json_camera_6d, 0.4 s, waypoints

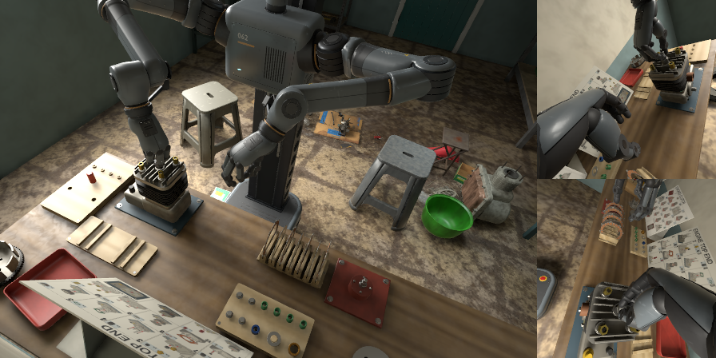R -305 -63 878, -27 48 83, 56 78 -28, 2, tips 16 37 123, 24 55 124, 6 57 125, -13 40 63. L -66 -10 816, -9 68 72, 86 -31 40, 47, tips 17 -15 124, 26 -78 125, 6 -78 125, -13 -40 66. Base. Camera 832, 9 -69 -72
{"right": {"position": [-0.305, -0.063, 0.878], "rotation": [0.788, -0.388, 0.478, 0.555, 0.784, -0.278], "gripper": 0.002, "thumb": [0.016, 0.037, 0.123], "index": [0.024, 0.055, 0.124], "middle": [0.006, 0.057, 0.125], "ring": [-0.013, 0.040, 0.063]}, "left": {"position": [-0.066, -0.010, 0.816], "rotation": [-0.499, -0.660, 0.561, 0.862, -0.310, 0.402], "gripper": 0.047, "thumb": [0.017, -0.015, 0.124], "index": [0.026, -0.078, 0.125], "middle": [0.006, -0.078, 0.125], "ring": [-0.013, -0.040, 0.066]}, "base": [0.000, 0.000, 0.000]}

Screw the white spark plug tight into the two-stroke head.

{"right": {"position": [-0.305, -0.061, 0.876], "rotation": [0.968, 0.237, -0.083, -0.248, 0.854, -0.457], "gripper": 0.000, "thumb": [0.022, 0.072, 0.104], "index": [0.023, 0.036, 0.116], "middle": [0.006, 0.037, 0.114], "ring": [-0.013, 0.040, 0.059]}, "left": {"position": [-0.066, -0.009, 0.816], "rotation": [-0.499, -0.660, 0.561, 0.862, -0.310, 0.402], "gripper": 0.047, "thumb": [0.016, -0.015, 0.124], "index": [0.026, -0.079, 0.125], "middle": [0.006, -0.079, 0.125], "ring": [-0.013, -0.040, 0.066]}, "base": [0.000, 0.000, 0.000]}
